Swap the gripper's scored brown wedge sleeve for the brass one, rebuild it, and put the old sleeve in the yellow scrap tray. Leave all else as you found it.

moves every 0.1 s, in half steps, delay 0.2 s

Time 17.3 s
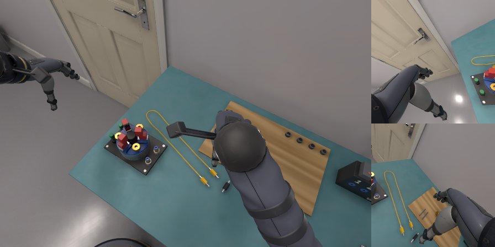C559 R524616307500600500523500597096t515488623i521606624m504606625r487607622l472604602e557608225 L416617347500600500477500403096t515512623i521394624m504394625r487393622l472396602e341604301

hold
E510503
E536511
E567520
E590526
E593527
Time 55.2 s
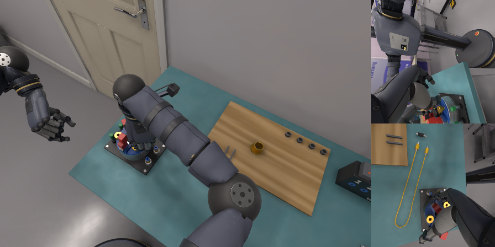C559 R470644329480580556526559424096t515488623i521602626m504605625r489608621l472604602e526596267 L416636324557582498504500600019t515477625i515430626m506456575r490460566l479461560e340618299

hold
Rr500501500
hold
hold
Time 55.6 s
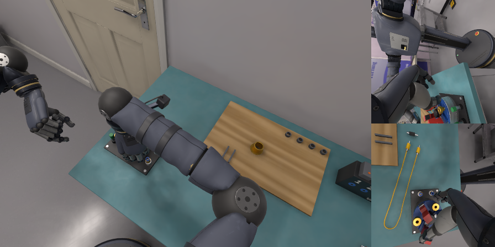C559 R467643324480580557526560424096t515488623i521606624m504606625r488606622l472604602e527596267 L416635324557582498504500600019t515477625i515430626m506456575r490460566l479461560e340618298

R500498496
R502498495
hold
hold
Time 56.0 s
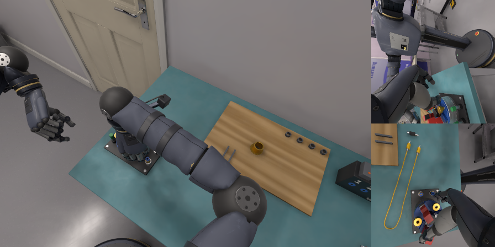C559 R467643324480580557526560424096t515488623i521606624m504606625r488607622l472604602e527596267 L416635324557582498504500600019t515477625i515430626m506456575r490460566l479461560e340617298

hold
hold
R454498498
R418498501
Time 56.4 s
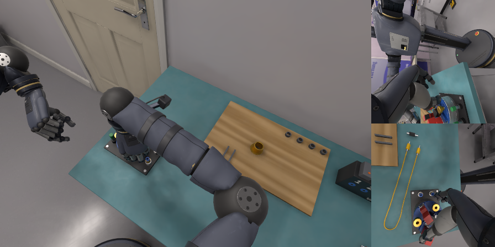C559 R467643324480580557526560424096t515488623i521606624m504606625r488607622l472604602e527596266 L416635324557582498504500600019t515477625i515430626m506456575r490460566l479461560e340618298

R454500516
R518500531
R555500537
R569500538i503495502
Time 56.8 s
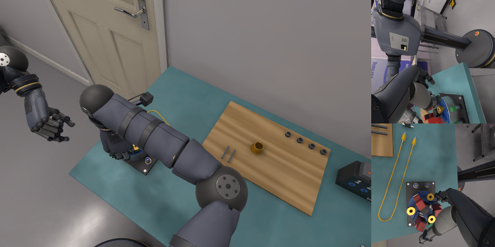C559 R458643326480580556526559424096t515488623i517610622m504606625r488607622l472604602e520596271 L415635324558582498504500600019t515477625i515430626m506456575r490460566l479461560e340617298

R570502539i504489505
R558504533i502495502m504489504r500499500
R514506487i501500500m502494502r504491503e524496485
R465502439m501499500r501493502e516494491
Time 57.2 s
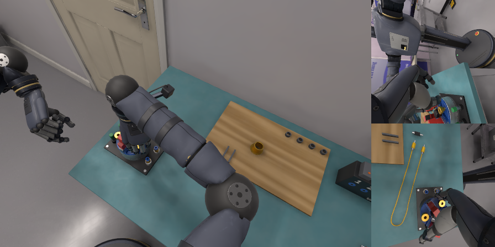C559 R472642332480581556525559424096t515488623i521605625m503607625r487611620l472604602e524596268 L416635323557582498504500600019t515477625i515430626m506456575r490460566l479461560e340618298

R424496441r500498500
R412496478m500501500r499500500
R456500515
R518502536r500501500
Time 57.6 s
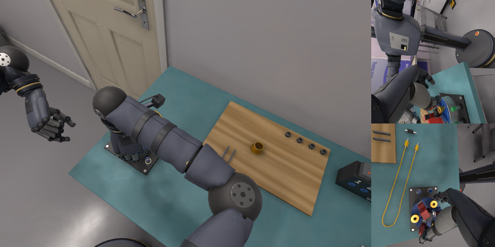C559 R459642323480580557526560425096t515488623i521603625m504606625r488606622l472604602e521596270 L416635323557582498504500600019t515477625i515430626m506456575r490460566l479461560e340617298

R555500537
R571500539
R571504543i507492504
R559506535m504490502
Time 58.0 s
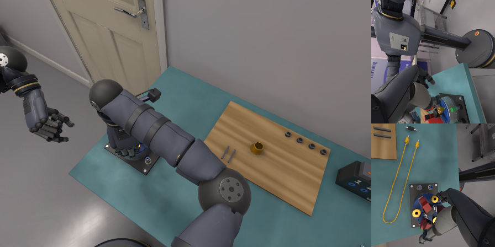C559 R465642328480581556525559423096t515488623i520607623m500615623r487607622l472604602e522596270 L416635323558582498504499600019t515477625i515430626m506456575r490460566l479461560e340617298

R515506489i500501500m501494501
R465502439i500502499m500499500r501494502e516498491
R424496441m500501500r500498501e481494512
R412496478r499499500
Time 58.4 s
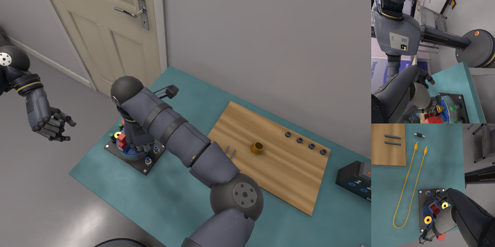C559 R468643327480580556526560424096t515488623i521604625m504605625r488607622l472604602e526596267 L416636324557582498504500600019t515477625i515430626m506456575r490460566l479461560e340618299

R456500515r500501500
R518502536
R555500537r500501500
R571500537i503494503
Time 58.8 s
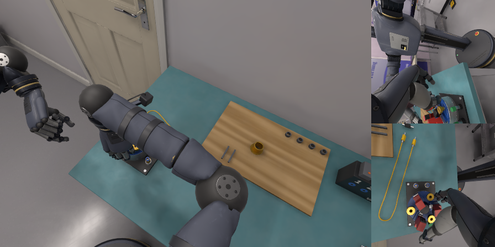C559 R458642327480580556526559424096t515488623i517611622m504606625r488607622l472604602e520596271 L415635324558582498504500600019t515477625i515430626m506456575r490460566l479461560e340617298

R570502539i503489505
R558504533i501495502m506489503
R515506489i501499500r504491503
R465502439i500501499m500499500r502493502e516498491
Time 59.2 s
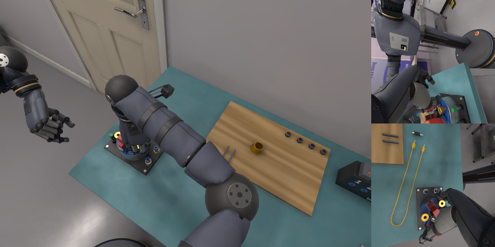C559 R471642332480581556525559424096t515488623i521604625m504607625r486612620l472604602e524596268 L416635323557582498504500600019t515477625i515430626m506456575r490460566l479461560e340617298

R422496442r500498500e481494512
R412496478i500504499r499500500
R456500515
R518502536
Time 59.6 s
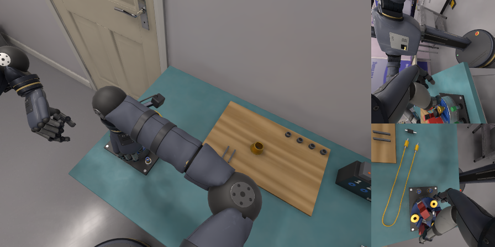C559 R458642323480580557526560425096t515488623i521603625m504606625r488606622l472604602e521596270 L416635323557582498504499600019t515477625i515430626m506456575r490460566l479461560e340617298

R555500537
R571500537
R567502538i508491504
R554506538m504490503
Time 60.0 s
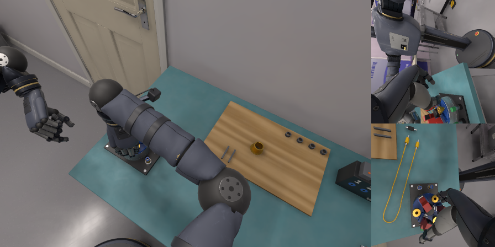C559 R465642328480581556525559423096t515488623i520609623m499615622r487607622l472604602e522596270 L416635323558582498504499600019t515477625i515430626m506456575r490460566l479461560e340617298

R535506530i500501500m502493502
R521502517m501499501r503490503
Rr501497501
R505498498m500501500r500501500
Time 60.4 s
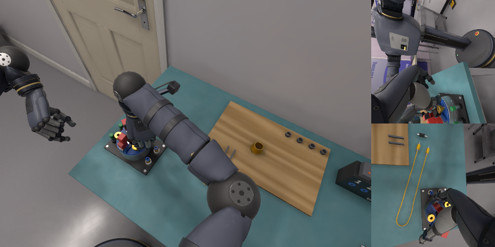C559 R473643334480580556526559424096t515488623i521603625m504605626r488606622l472604602e524596268 L416635324557582498504500600019t515477625i515430626m506456575r490460566l479461560e340617299

Rr499501500
hold
hold
hold
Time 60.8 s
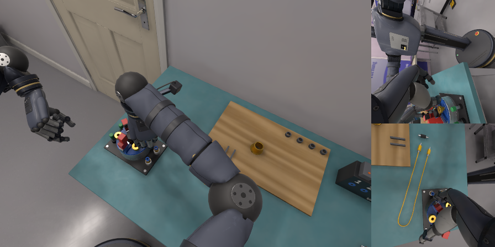C559 R474642334480580557526560424096t515488623i521604625m504606626r487606622l472604602e525596268 L416635324557582498504500600019t515477625i515430626m506456575r490460566l479461560e340617298

R475498458
R449498422e513498494
R422498440e481494512
R411498482
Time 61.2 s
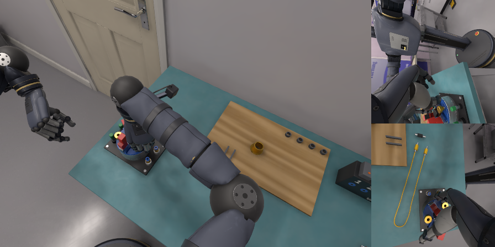C559 R468642326480580557526560425096t515488623i521604625m504606626r488607622l472604602e526596267 L416635324557582498504500600019t515477625i515430626m506456575r490460566l479461560e340617298

R454500516
R516500532
R555500537
R571500539i503498501
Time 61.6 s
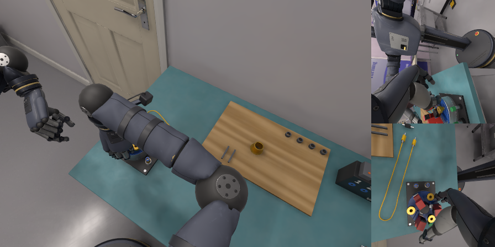C559 R458642326480580556526559424096t515488623i516608623m504606626r487607622l472604602e520596271 L415635324558582498504500600019t515477625i515430626m506456575r490460566l479461560e340617298

R573502542i505491504
R559504535i503496502m504490503
R512504488i502501500m502494501
R462502438i501503499m500499500r502494502e516500491
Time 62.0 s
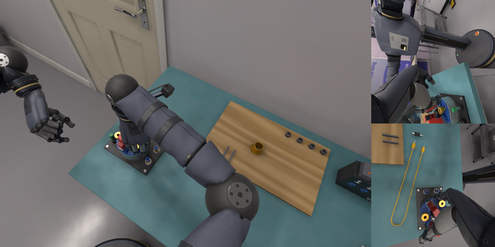C559 R472642332480581556525559423096t515488623i520602625m504607625r486611620l472604602e524596268 L416635323557582498504500600019t515477625i515430626m506456575r490460566l479461560e340617298

R422498442r500498500e479494511
R412496478r500499500
R456498515m500501500r499501500
R520502535
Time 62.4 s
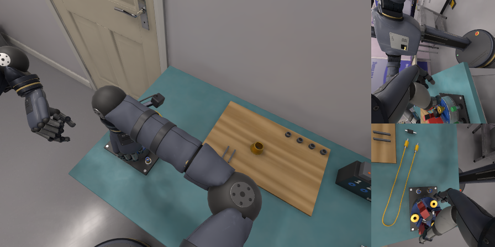C559 R458642323480580557526560425096t515488623i521604625m504606625r488606622l472604602e521595271 L416635323557582498504500600019t515477625i515430626m506456575r490460566l479461560e340617298

R557500536
R571500537i503497501
R570502541i504492504
R556508534i502498501m503491502
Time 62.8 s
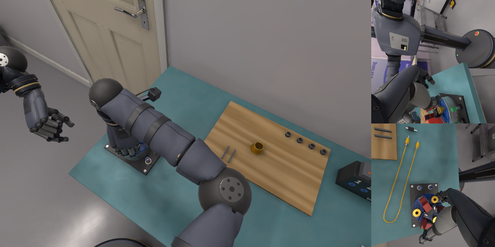C559 R465641329480581556525559423096t515488623i520607624m501614623r487607622l472604602e522595270 L416635323558582498504499600019t515477625i515430626m506456575r490460566l479461560e340617298

R511506486i502502500r503493502
R462502438m500499500e516500491
R422496442e481496511
R412496478i500502499m500501500e448498531
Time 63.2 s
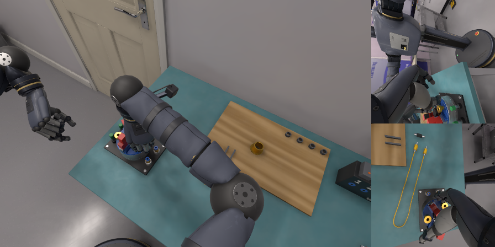C559 R468642327480580556526560424096t515488623i521604625m504606625r488607621l472604602e526596267 L416635324557582498504500600019t515477625i515430626m506456575r490460566l479461560e340617299

R458500514e467498519
R520502535
R556502539i500503499
R570502539i503500501
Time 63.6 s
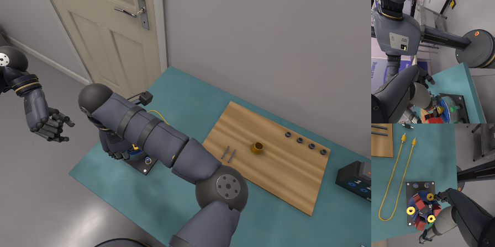C559 R458642326480580556526559424096t515488623i516607623m504606625r488606621l472604602e520595271 L415635324558582498504500600019t515477625i515430626m506456575r490460566l479461560e340617298

R575502542i509496503
R563504540i505491504m505494502
R544506531i503498501m504487503r503496502
R526502519i501500500m502496501r505488505
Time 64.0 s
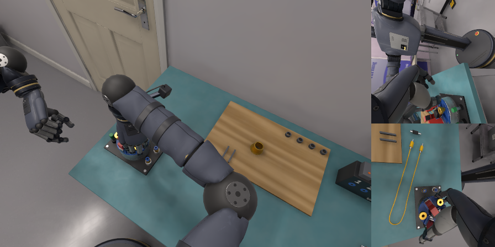C559 R470642331480581555525559423096t515488623i520606624m503609625r482617618l471604602e524596269 L416635323558582498504499600019t515477625i515430626m506456575r490460566l479461560e340617298

R511500506m501500500r502495502
Rr502500500
Rr500501499
hold
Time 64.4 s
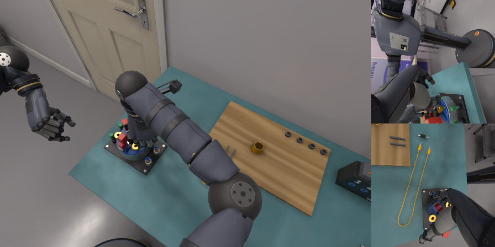C559 R473642334480580556526560424096t515488623i522606624m504606625r488606622l472604602e525596268 L416635324557582498504500600019t515477625i515430626m506456575r490460566l479461560e340617299

hold
hold
hold
R500500500
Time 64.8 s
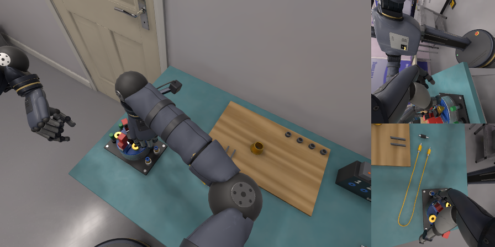C559 R473642334480580557526560424096t515488623i522606624m504606625r487606621l472604602e525596268 L416635324557582498504500600019t515477625i515430626m506456575r490460566l479461560e340617298

hold
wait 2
R505486482
R510468467
R513442466
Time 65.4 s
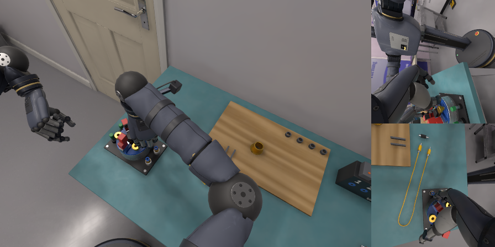C559 R473642334480580557526560424096t515488623i522606624m504606625r487606621l472604602e526595267 L416635324557582498504500600019t515477625i515430626m506456575r490460566l479461560e340617298

R510426474e514458487
R506432484
R502450490
R501472497
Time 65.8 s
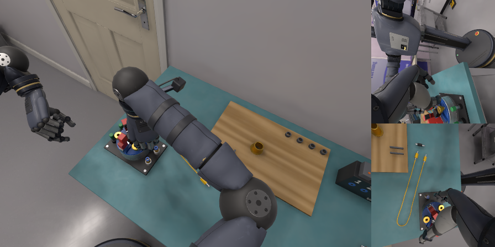C559 R476629328480580557526560425096t515488623i522606624m504606625r487606621l472604602e529588264 L416635324557582498504500600019t515477625i515430626m506456575r490460566l479461560e340617298

hold
hold
hold
hold
